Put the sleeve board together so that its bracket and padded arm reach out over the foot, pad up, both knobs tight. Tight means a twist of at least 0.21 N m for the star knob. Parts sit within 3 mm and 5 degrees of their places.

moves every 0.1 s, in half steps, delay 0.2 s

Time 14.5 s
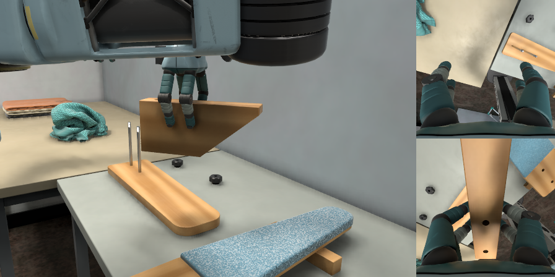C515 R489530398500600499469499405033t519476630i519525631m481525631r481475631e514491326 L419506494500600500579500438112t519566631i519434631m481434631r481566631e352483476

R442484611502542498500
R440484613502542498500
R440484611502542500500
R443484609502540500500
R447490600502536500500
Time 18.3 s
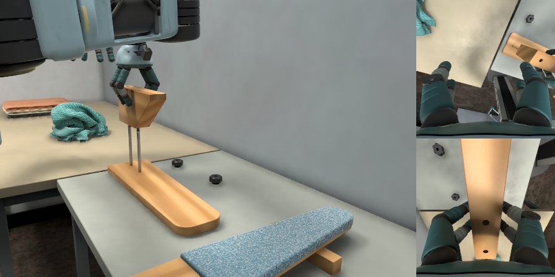C515 R455532461500600499417499445033t519476630i519525631m481525631r481475631e485486391 L419506494500600500579500438112t519566631i519434631m481434631r481566631e352483476

R502502496
R502506496
R502506496
R500506496
R500506496
R500506496
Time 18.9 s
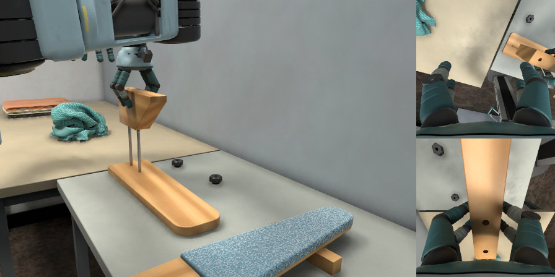C515 R456533461500600499417499445033t519476630i519525631m481525631r481475631e485486391 L419506494500600500579500438112t519566631i519434631m481434631r481566631e352483476

R500506496
hold
hold
hold
hold
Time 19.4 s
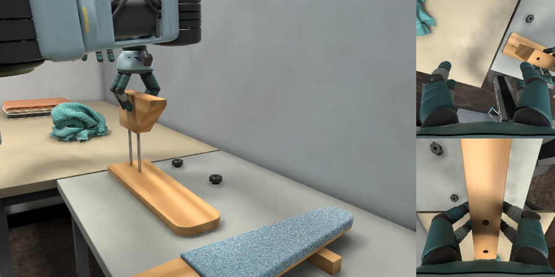C515 R456535461500600499417499445033t519476630i519525631m481525631r481475631e486487390 L419506494500600500579500438112t519566631i519434631m481434631r481566631e352483476

R498500498
R498504498
R498506498
R500506496
R500506496i500463481m500463481
R500510496
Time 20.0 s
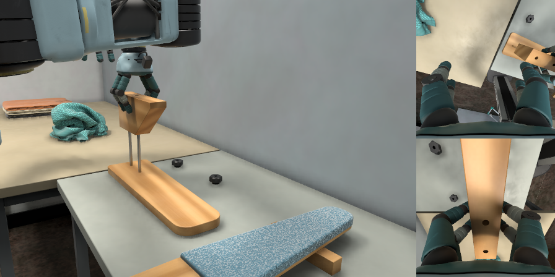C515 R455536461500600499417499445033t519476630i519525631m481525631r481475631e485488391 L419506494500600500579500438112t519566631i519434631m481434631r481566631e352483476

R498516498
R500524498
R500530498
R500534498
R500536496
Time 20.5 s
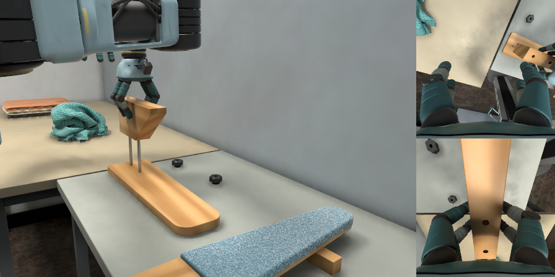C515 R455540461500600499417499445033t519476630i519525631m481524631r481475631e486489391 L419506494500600500579500438112t519566631i519434631m481434631r481566631e352483476

R500536496
R500534496
R500534496
R500534496
R500534496
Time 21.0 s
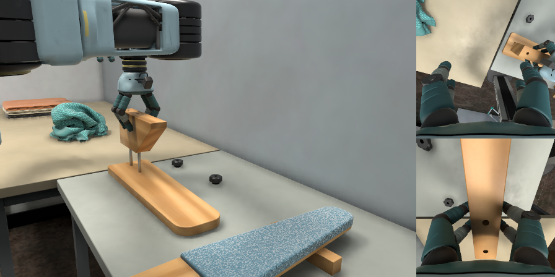C515 R455549461500600499417499445033t519476630i519525631m481524631r481475631e486493391 L419506494500600500579500438112t519566631i519434631m481434631r481566631e352483476

R500534496
R498534496
R498534496
R500534496
R502526496
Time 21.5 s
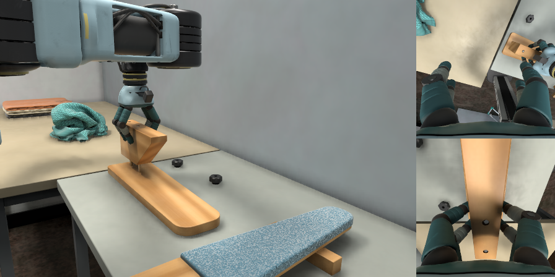C515 R455557461500600499417499445033t519476630i519525631m481524631r481475631e486497391 L419506494500600500579500438112t519566631i519434631m481434631r481566631e352483476

R500518496
R500514496
R500512496
R500508496
hold
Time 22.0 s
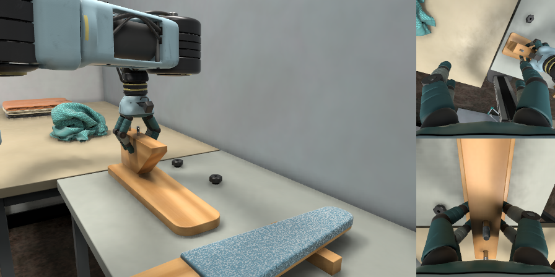C515 R455562461500600499417499445033t519476630i519525631m481524631r481475631e486500391 L419506494500600500579500438112t519566631i519434631m481434631r481566631e352483476

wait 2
R500500496t500512497i500480493m500480493r500520494
Rt500501500i500501500m500501500r500501500
Rt500498500i500502500m500502500r500498500
Rt500496500i500504500m500504500r500496500
Rt500490500i500510500m500510500r500490500
Rt500488500i500511500m500511500r500489500
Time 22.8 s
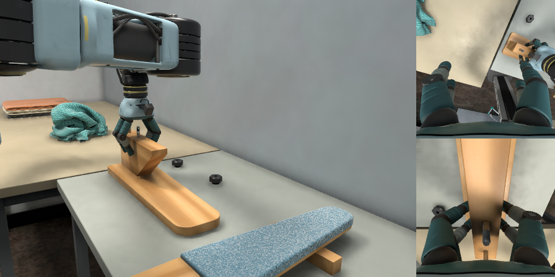C515 R455563461500600499417499445038t519473630i519527631m481527631r481473631e486500391 L419506494500600500579500438112t519566631i519434631m481434631r481566631e352483476

R500498498t500493500i500508500m500508500r500492500
Ri500503500r500497500
Rm500501500
hold
R500496498t500496500i500505500m500505500r500495500
R500492498
R502480494t500494500i500506500m500506500r500494500
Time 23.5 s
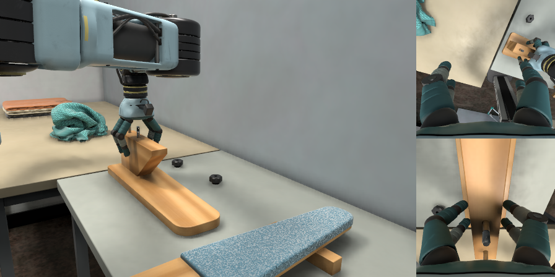C515 R455564461500600499417499445058t519463630i519537631m481537631r481463631e485501391 L419506494500600500579500438112t519566631i519434631m481434631r481566631e352483476

R507460486i500504500r500496500
R511440481t500495500i500505500m500505500r500495500
R513428477
R515424477t500495500i500505500m500505500r500495500
R513424475
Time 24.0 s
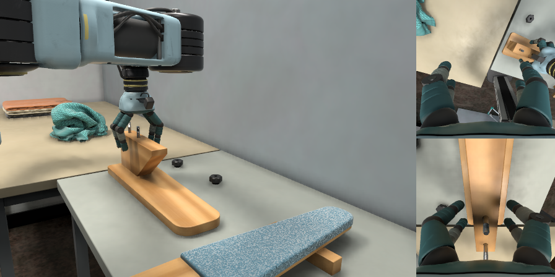C515 R456558460500600500417500445072t519456631i519543631m481543631r481456631e487498390 L419506494500600500579500438112t519566631i519434631m481434631r481566631e352483476

R511438479
R507460486
hold
hold
hold
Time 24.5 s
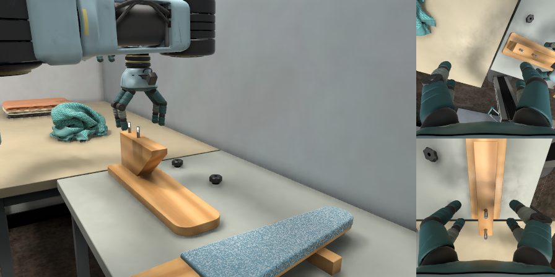C515 R459544456500600500417500445081t519451631i519548631m481548631r481452631e491492386 L419506494500600500579500438112t519566631i519434631m481434631r481566631e352483476

hold
R520494461502486500500t500497500i500503500m500504500r500497500
R540490426502472500500t500495500i500505500m500506500r500495500
R555482397502462500500t500495500i500506500m500506500r500494500
R560480389500458500500t500496500i500505500r500495500
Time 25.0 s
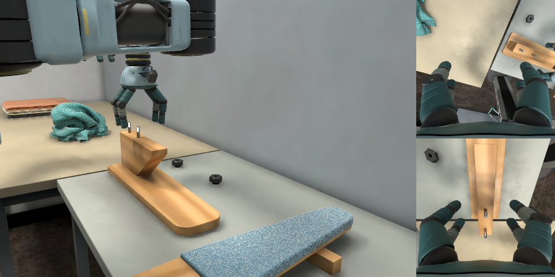C515 R459544455500600499418500443082t519451631i519549631m481549631r481451631e492491385 L419506494500600500579500438112t519566631i519434631m481434631r481566631e352483476

R557488391500456500500i500504500m500503500r500496500
R553500396498454500500t500497500i500504500m500503500r500497500
R551510400498454500500
R549512402496454500500t500497500i500503500m500503500r500497500
R549510402498454500500
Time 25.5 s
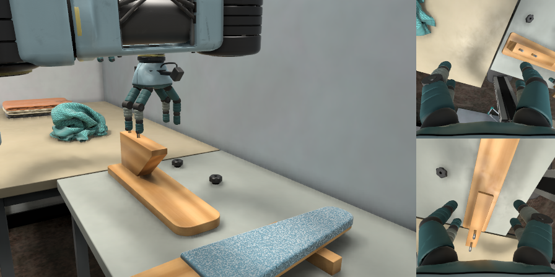C515 R471541434500600502438501422095t519445631i519556631m481555631r481445631e507491365 L419506494500600500579500438112t519566631i519434631m481434631r481566631e352483476

R549510402498454500500t500497500i500502500m500503500r500497500
R549510402498454500500e515502395
R549510402498452500500t500498500i500502500m500503500r500498500
R549510402498452500500
R549510402498452500500t500498500i500503500m500502500r500498500
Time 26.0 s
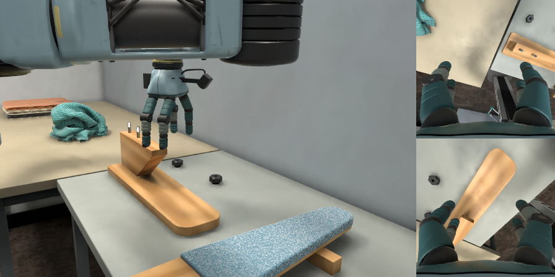C515 R482543414500600502467501406103t519440631i519559631m481559631r481441631e514493344 L419506494500600500579500438112t519566631i519434631m481434631r481566631e352484476

R549512402498454500500i500502500r500498500
R547512402498454500500t500498500i500503500m500502500r500497500e477500391
R547512404498454500500
R547512404498454500500t500498500i500502500m500503500r500497500
R549512404498454500500
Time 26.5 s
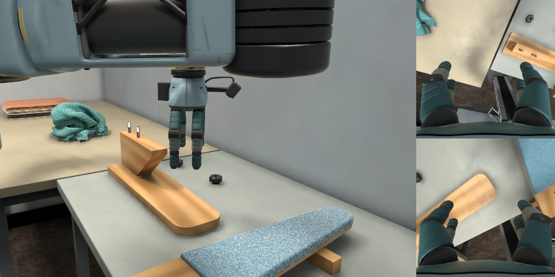C515 R493546394499600501500501400109t519438631i519563631m481562631r481438631e513495319 L419506494500600500579500438112t519566631i519434631m481434631r481566631e352484476

R549512402498454500500t500497500i500502500m500502500r500498500
R549510402498454498500
R547512406498456498500
R540520422498464498500
R529532439498472500500
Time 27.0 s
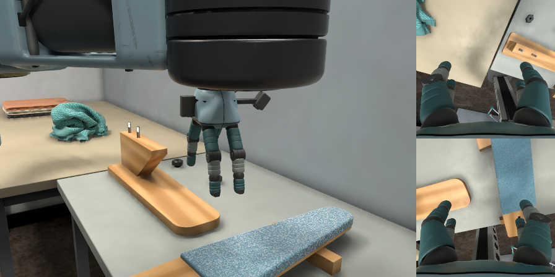C515 R504549374499600501534501406112t519434630i519566631m481566631r481434631e503495297 L419506494500600500579500438112t519566631i519434631m481434631r481566631e352484476

R522540451498480500500
R518542457500484500500
R516544457500486498500
R514540461500486498500
R509528472
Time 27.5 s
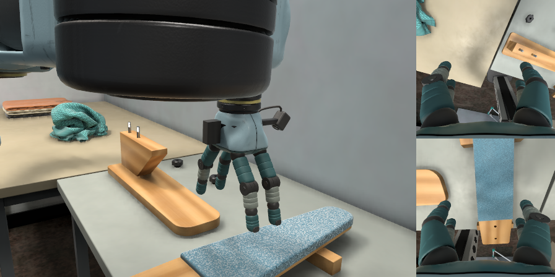C515 R511555361499600500553501415112t519433630i519566631m481566631r481434631e494495286 L419506494500600500579500438112t519566631i519434631m481434631r481566631e352484476

R505514486500494500500
hold
R498500498
hold
hold
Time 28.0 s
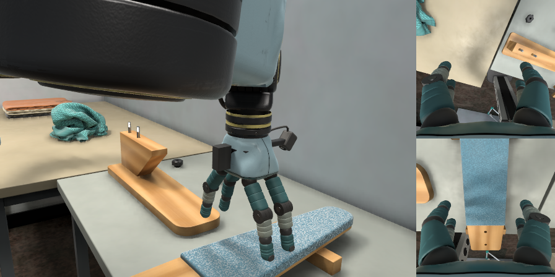C515 R513561355499600500558501419112t519434631i519566631m481566631r481434631e491494283 L419506494500600500579500438112t519566631i519434631m481434631r481566631e352484476

R498512500
R498526500500500498500
R498536500
R496538500
R496536500500500498500
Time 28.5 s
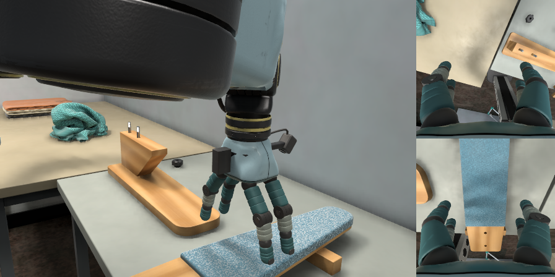C515 R513563355499600500558501419112t519434631i519566631m481566631r481434631e491494283 L419506494500600500579500438112t519566631i519434631m481434631r481566631e352484476

R496536500
R498534500
R498534500
R498532500
R498530498
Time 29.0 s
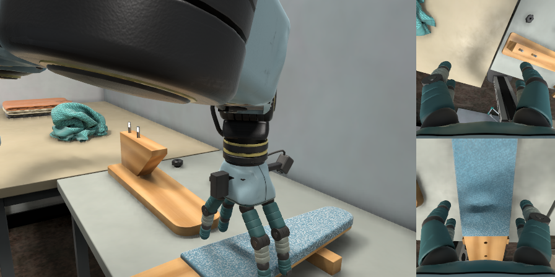C515 R513571356500600500558500419112t519434631i519566631m481566631r481434631e493494285 L419506494500600500579500438112t519566631i519434631m481434631r481566631e352484476

R498520498
hold
hold
Rt500506500i500494500m500494500r500505500
hold
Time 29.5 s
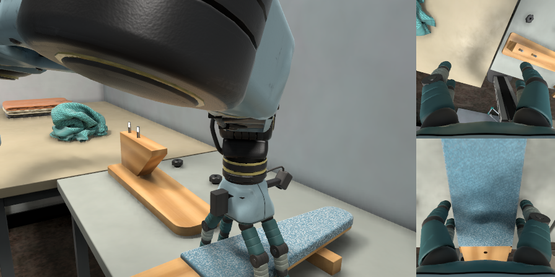C515 R513577355500600500558500419112t519434631i519566631m481566631r481434631e494495286 L419506494500600500579500438112t519566631i519434631m481434631r481566631e352484476

Rt500506500i500495500m500495500r500501500
Rt500506500i500495500m500501500r500499500
Rt500506500i500495500m500501500
Rt500506501i500495500
Rt500500501i500495500
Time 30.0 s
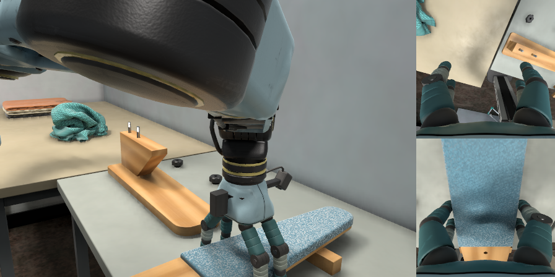C515 R513577355500600500558500419102t519441631i519559631m481562631r481435630e494495286 L419506494500600500579500438112t519566631i519434631m481434631r481566631e352484476

Rt500506502i500493502m500490503r500509503
Rt500518501i500476502m500473504r500527505
Rt500530500i500460499m500457502r500543503
R498500500t500532498i500455496m500454499r500546501
Rt500531499i500455496m500454499
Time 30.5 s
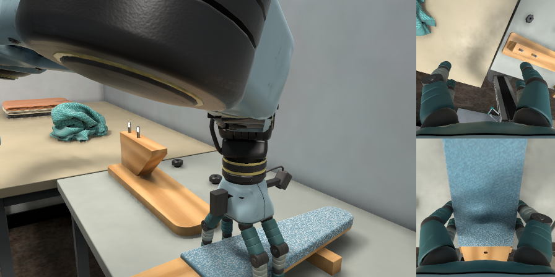C515 R513576356500600500558500419093t519446631i519554632m481559631r481439632e494495286 L419506494500600500579500438112t519566631i519434631m481434631r481566631e352484476

Rt500530499r500543501
R498496498
R500488500
R500476500
R500462500
R498454500
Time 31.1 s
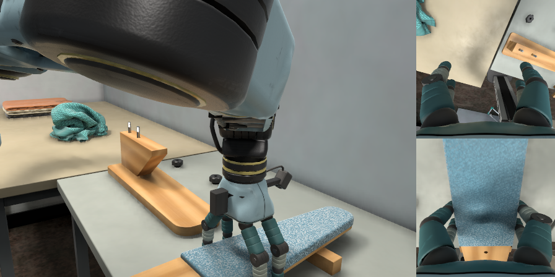C515 R513576356500600500558500419091t519447631i519554632m481559631r481441632e494495286 L419506494500600500579500438112t519566631i519434631m481434631r481566631e352484476

R498448500
R496456500
hold
hold
R498494498
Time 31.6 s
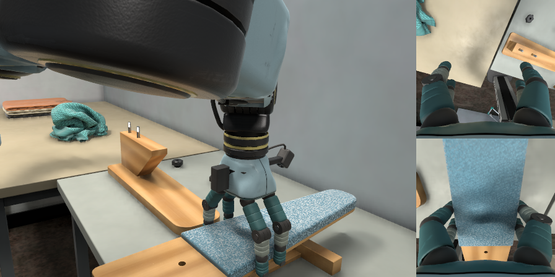C515 R513567356500600500558500419091t519447631i519554632m481559631r481441632e492494284 L419506494500600500579500438112t519566631i519434631m481434631r481566631e352484476

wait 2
R498494500
hold
R491488512500506498500
R482474533500516498500
R471460555500524500500
R465454568500528500500
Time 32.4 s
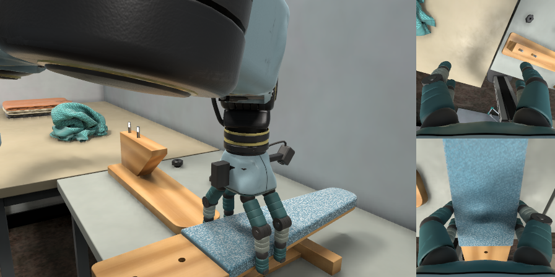C515 R513566356500600500558500418091t519447631i519554632m481559631r481441632e492494284 L419506494500600500579500438112t519566631i519434631m481434631r481566631e352484476

R462452572500530500500
R462450572500530500500
R462452570502532500500
R460456570502536500500r500541501e545498566
R460460570502540500500
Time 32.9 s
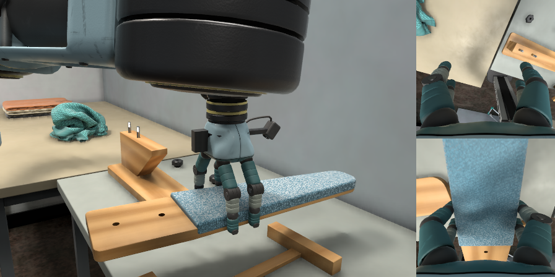C515 R506558369500600499540499408091t519447631i519554632m481559631r481441632e501495293 L419506494500600500579500438112t519566631i519434631m481434631r481566631e352484476

R460462570500542500500
R460464572500544498500e538494582
R460466572500544498500 Le504504500
R460466574502544498500e530488588
R458466572502542500500 Le506508500
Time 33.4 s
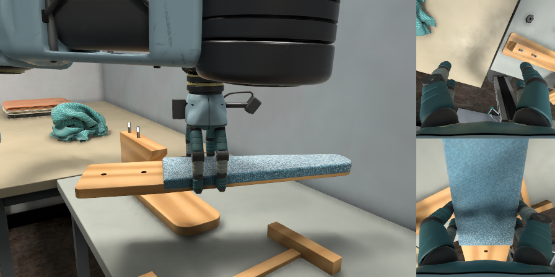C515 R499550384500600499511499401091t519447631i519554632m481558632r481441632e509495309 L419506494500600500579500438112t519566631i519434631m481434631r481566631e352483476

R458468572502542500500e520480589
R459478568502544500500
R460480570502546498500
R460484570500546500500
R460486572500546500500e500490590
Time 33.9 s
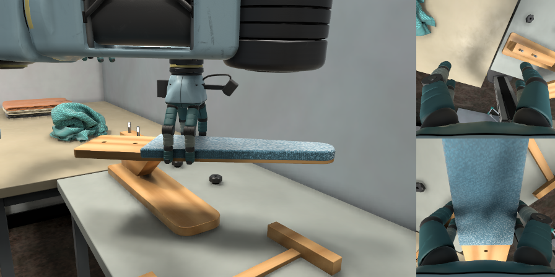C515 R490544400500600500478500402091t519447631i519554632m481558632r481441632e514493327 L419506494500600500579500438112t519566631i519434631m481434631r481566631e352483476

R458488574502546500500 Le506506498
R458488574502546498500e490490588
R458490572502546498500 Le508508498
R460488570502546498500e480484581
R460488570502546500500
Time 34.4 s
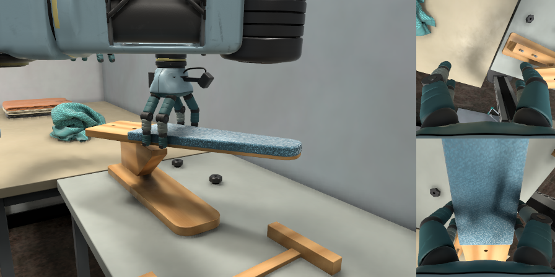C515 R482543415500600499446500416091t519447631i519554632m481558632r481441632e514492346 L419506494500600500579500438112t519566631i519434631m481434631r481566631e351483476

R463488566502540500500
R469492557500532500500
R474498547500526500500
R478498541500522500500
R480500535502516500500
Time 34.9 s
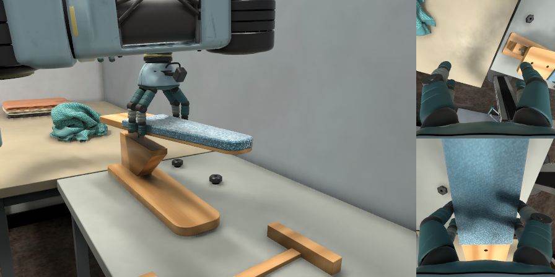C515 R474541430500600499422500437091t519447631i519554632m481558632r481441632e509490362 L419506494500600500579500438112t519566631i519434631m481434631r481566631e352484476

R485502527
R489504517500504498500
hold
R496498502i500454496m500456499r501539501
hold
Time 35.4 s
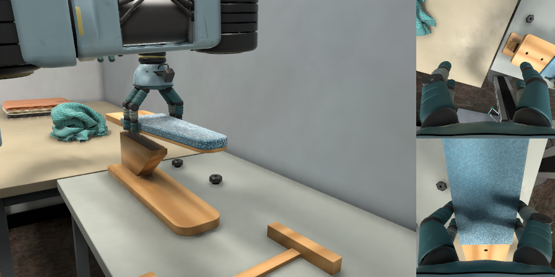C515 R470542438500600499416500446091t519447631i519554632m481558632r481441632e505490370 L419506494500600500579500438112t519566631i519434631m481434631r481566631e352484476

hold
hold
R500498496502500502500
R502502496504500502500
R504506496504498502500
R504506496504498502500
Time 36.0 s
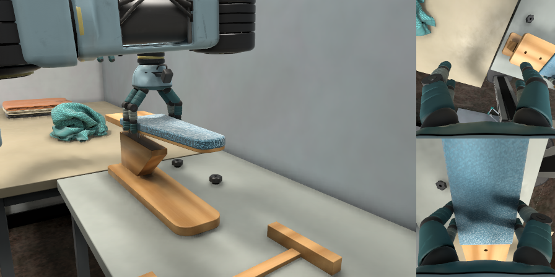C515 R470542438500600499416500446091t519447631i519554632m481558632r481441632e505490370 L419506494500600500579500438112t519566631i519434631m481434631r481566631e352484476

R502506494504498502500
R500506494504500502500
hold
hold
hold
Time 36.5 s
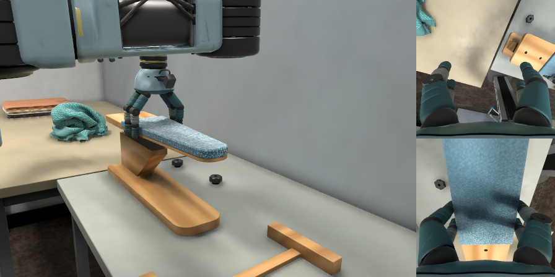C515 R470544438498600503416500445091t519447631i519554632m481558632r481441632e506492368 L419506494500600500579500438112t519566631i519434631m481434631r481566631e352484476

R500496498500500500500
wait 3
R498498496
R498500496
R498502496
R498502498m501457499r501538501
R498504498
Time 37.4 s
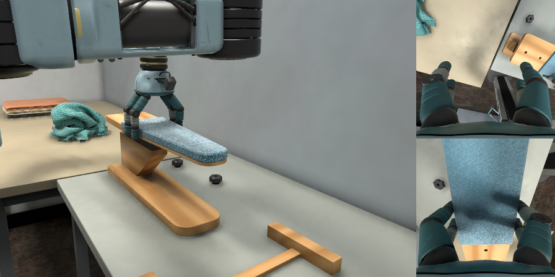C515 R470545438498600503416500446091t519447631i519554632m481558632r481441632e506492367 L419506494500600500579500438112t519566631i519434631m481434631r481566631e352484476

R498504498
R500504498
R500504498
hold
R498502498
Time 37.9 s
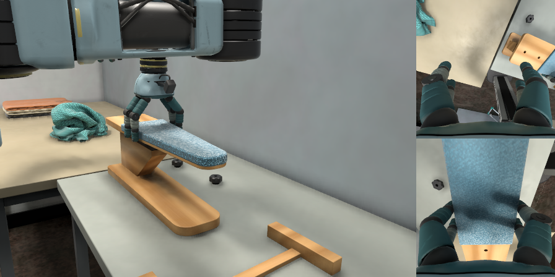C515 R470547438498600503416500446091t519447631i519554632m481558632r481441632e506493368 L419506494500600500579500438112t519566631i519434631m481434631r481566631e352484476

R498502498
hold
hold
hold
hold
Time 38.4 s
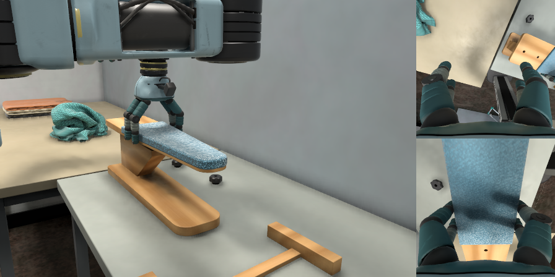C515 R470548438498600503416500446091t519447631i519554632m481558632r481441632e506493368 L419506494500600500579500438112t519566631i519434631m481434631r481566631e352484476

hold
R500502496t499531499i501453495m501457499r501537501
R500506496
R498510496
R498510496
R498510496
R500510498
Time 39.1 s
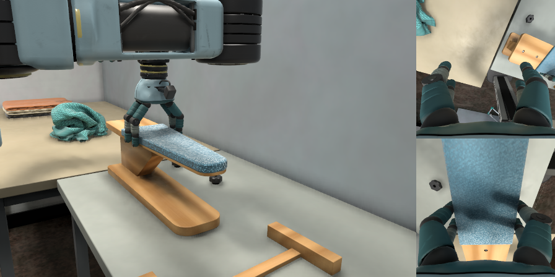C515 R470550438498600503416500446091t518447631i519554632m481558632r481442632e506494368 L419506494500600500579500438112t519566631i519434631m481434631r481566631e352484476

R500508498
R500506498
R498504498
R498504498
hold
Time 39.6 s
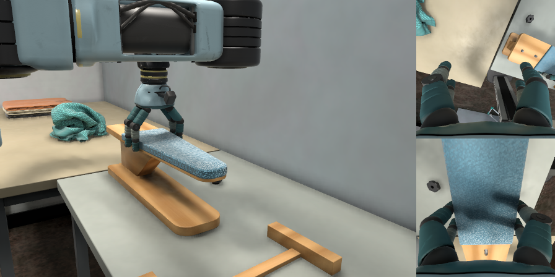C515 R470552438498600503416500446091t518447631i519554632m481558632r481442632e506495368 L419506494500600500579500438112t519566631i519434631m481434631r481566631e352484476

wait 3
R500500498t500523501i501464500m501468502r501527503
Rt500508501i500488502m500489502r500509502
Rt500499500i500501500m500501500r500499500
Rt500497500i500503500m500503500r500497500
Rt500495500i500504500m500504500r500496500
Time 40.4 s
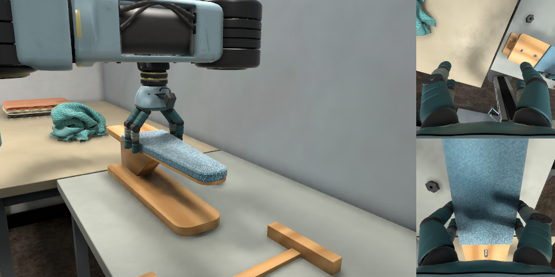C515 R470553438498600503416500445093t519446631i519555632m481559631r481441632e506496368 L419506494500600500579500438112t519566631i519434631m481434631r481566631e352484476

Rt500488500i500510500m500506500r500496500
Rm500505500r500496500
Rt500494500m500503500
Ri500502500r500499500
R500496496t500501500m500499500
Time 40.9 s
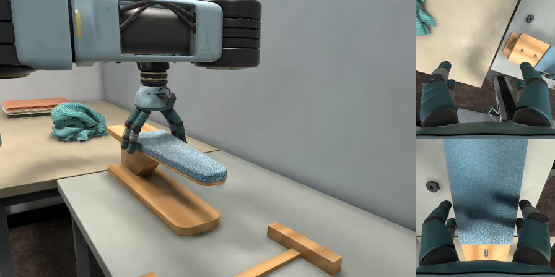C515 R470553438498600503416500446112t518433631i519565631m481566631r481434631e506496368 L419506494500600500579500438112t519566631i519434631m481434631r481566631e352484476

R500492496
R500482494
R500474494
R500466496
R500462496
R502450492
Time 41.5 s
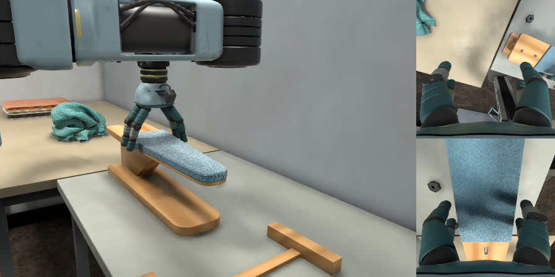C515 R470551437498600503416500446112t518434631i519567631m481566631r481434631e506495367 L419506494500600500579500438112t519566631i519434631m481434631r481566631e352484476

R505438486498500500500
R505430482
R507426482496500498500
R507428482
R507432484496500498500
